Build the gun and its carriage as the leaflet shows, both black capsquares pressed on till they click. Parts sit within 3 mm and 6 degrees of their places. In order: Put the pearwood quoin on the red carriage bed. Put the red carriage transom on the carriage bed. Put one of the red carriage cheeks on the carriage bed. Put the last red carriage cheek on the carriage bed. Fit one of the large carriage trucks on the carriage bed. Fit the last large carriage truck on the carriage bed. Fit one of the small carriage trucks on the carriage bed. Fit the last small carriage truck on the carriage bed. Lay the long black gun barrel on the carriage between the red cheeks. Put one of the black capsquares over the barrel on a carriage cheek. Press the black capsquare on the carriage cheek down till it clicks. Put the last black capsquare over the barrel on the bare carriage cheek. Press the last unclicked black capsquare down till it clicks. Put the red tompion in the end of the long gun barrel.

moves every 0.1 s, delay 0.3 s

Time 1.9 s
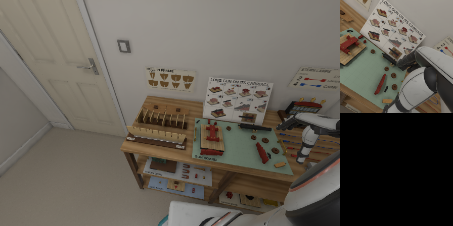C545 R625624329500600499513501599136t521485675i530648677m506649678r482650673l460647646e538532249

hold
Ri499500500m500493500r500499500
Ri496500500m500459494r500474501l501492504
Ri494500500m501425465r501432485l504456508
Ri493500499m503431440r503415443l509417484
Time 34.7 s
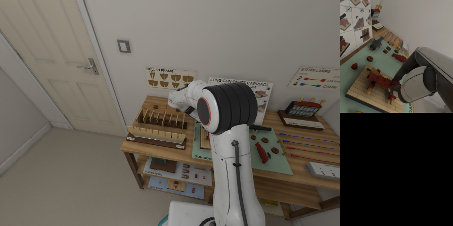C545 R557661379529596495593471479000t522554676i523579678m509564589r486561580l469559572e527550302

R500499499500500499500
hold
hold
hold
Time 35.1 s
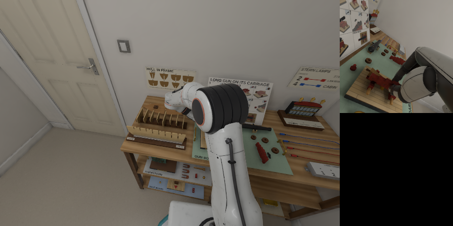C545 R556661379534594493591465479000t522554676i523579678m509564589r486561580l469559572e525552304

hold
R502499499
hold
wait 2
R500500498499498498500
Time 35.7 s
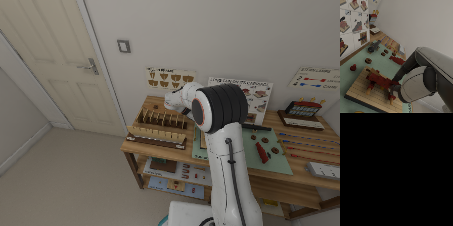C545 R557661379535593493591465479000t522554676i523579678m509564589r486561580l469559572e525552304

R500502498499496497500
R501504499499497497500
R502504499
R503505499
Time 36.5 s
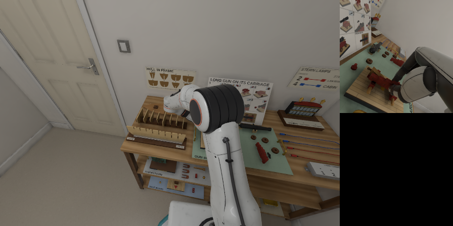C545 R557663379539592493590461483000t522554676i523579678m509564589r486561580l469559572e524553305

R502502499
R501502499500500501500
R500501500500500502500
R501501500501500503500
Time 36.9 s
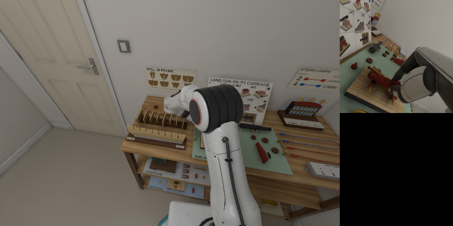C545 R557664379539592493590461483000t523554676i525579678m509564589r486561580l469559572e524553306

R502500499501500505500
R504498498502499508500
R506498498502499511500
R507499498502500513500
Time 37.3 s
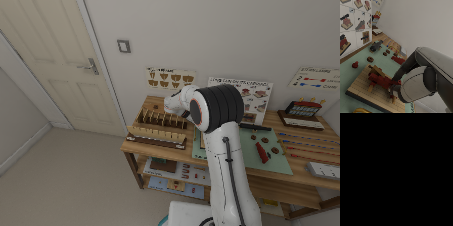C545 R557665379536593494591463482000t523554676i525579678m509564589r486561580l469559572e524553306

R508500498502500513500
R508500498502500511500
R506500499502500508500
R503500499501500504500
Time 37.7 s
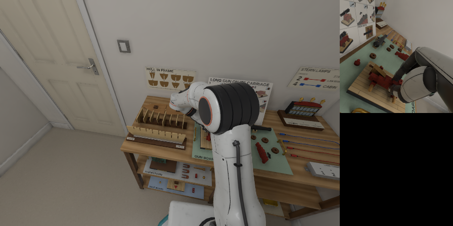C545 R558665379522597496596477482000t523554676i525579678m509564589r486561580l469559572e529548301

hold
hold
Rt501509497i500490496
Rt501500500i500499500
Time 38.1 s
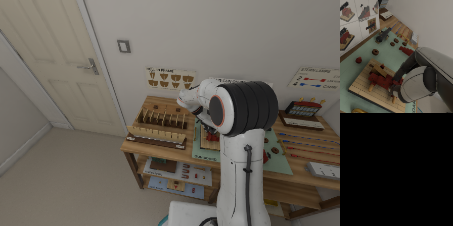C545 R560666379510599498598490481000t523554676i525579678m509564589r486561580l469559572e533545297

Rt500499500i500501500
Rt500499500i501501500
Rt500498500i500502500
Rt500498500i500503500
R501499499t500493500i499507500m500497504r500497504l501498504
Rt499494500i498506500m500499505r500498504l500498505
Rm500499510r500498509l501498508
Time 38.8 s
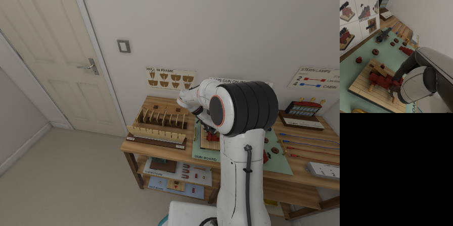C545 R560666379510599498598490481000t522551677i525582678m509564589r486561580l469559572e533545297

Rr500499506l501499506
R500494499501500501500i499500500m500500504r500500505l500500504
R500484498503500501500m500500503r500500503l500500502
R503476496504500501500t500497500i499502499m499500503r500500503l500500502
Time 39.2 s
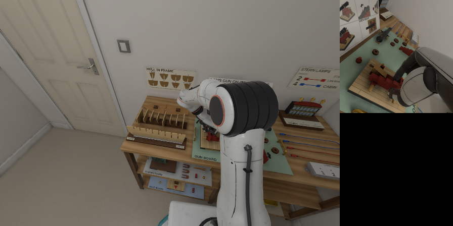C545 R560666379510599498598490481009t522545677i523588679m509562596r486559586l469557578e533545297

R507472494505501501500m499500503
R519476490504501501500m500500503r500499502l501499502
R535483484502500501500m500500503
R548491479500499501500
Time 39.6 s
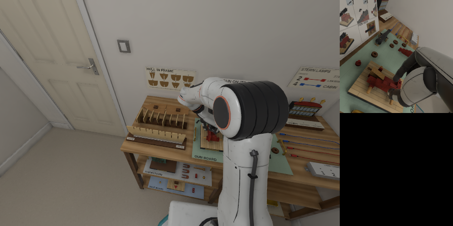C545 R560660378509600502598491481010t521544677i522589678m509562602r486558592l469556583e534542292

R552498477499498501500
R554502476499497500500
R556503475499497500500
R555503475499497500500
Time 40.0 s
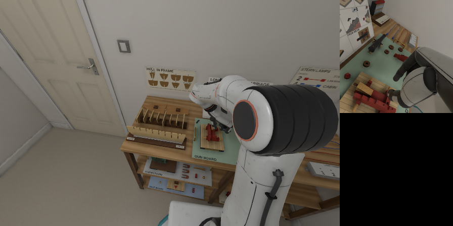C545 R574653372507600506598494481013t521542677i522591678m509562605r486557593l470555584e539537281

R556503474500497500500
R556503474500497499500
R555502475500498499500
R553506476
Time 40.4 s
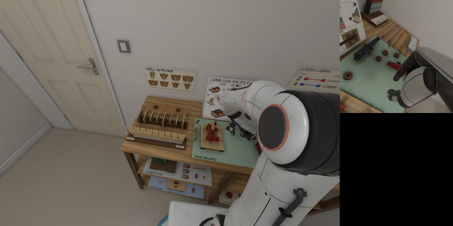C545 R597654362504600504599497486013t521542677i522591678m509562606r486557593l470555584e544535273

R548513479499501499500
R535520485497501500500
R519525493496501501500
R506521498496500500500
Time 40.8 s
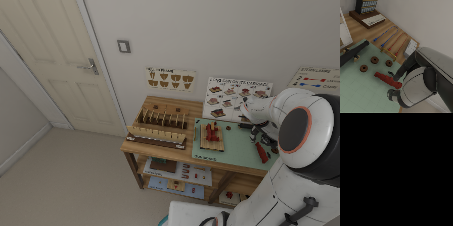C545 R621656351502600504599499489013t521542677i522591678m509562606r486557593l470555584e549534269

hold
R500501500
hold
hold
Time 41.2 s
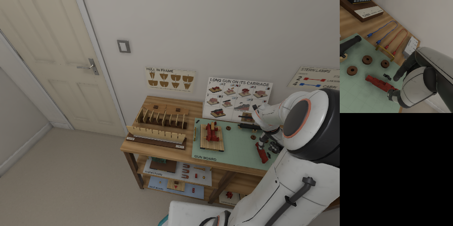C545 R630666347499600499599501489013t521542677i522591678m509562606r486557593l470555584e555537276

hold
hold
R499500500
hold
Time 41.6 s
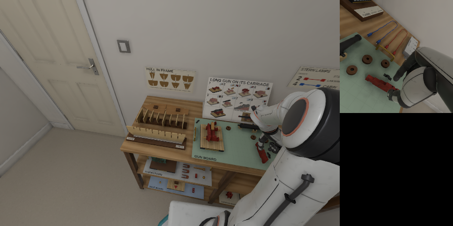C545 R630666347500600499599500489013t521542677i522591678m509562606r486557593l470555584e555537276

R499499500
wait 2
R503509501
R506518503
R505521503
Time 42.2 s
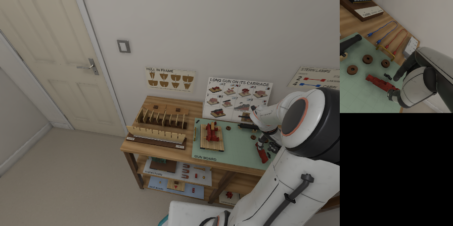C545 R630666347500600499599500489013t521542677i522591678m509562606r486557593l470555584e555537276

R502516501
R500509499
hold
hold
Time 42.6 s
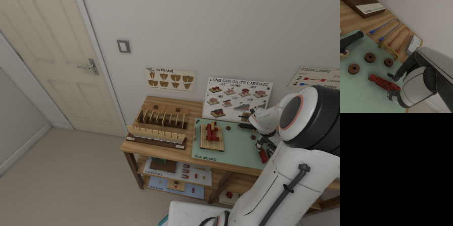C545 R632674348500600499599500489013t521542677i522591678m509562606r486557593l470555584e558539281

hold
Rt500505500i500497500
hold
Rt500505500i500497500
Rt500504500i500496500
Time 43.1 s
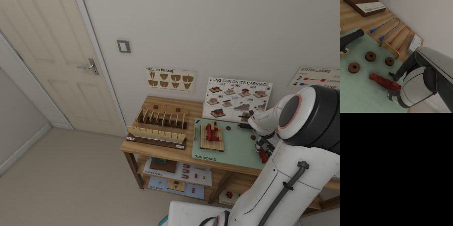C545 R632675348500600499599500489013t521542677i522591678m509562606r486557593l470555584e559540282

Rt500504500
Rt499504500i500496500
Rt499504500i500496500
Rt500504500i501496500
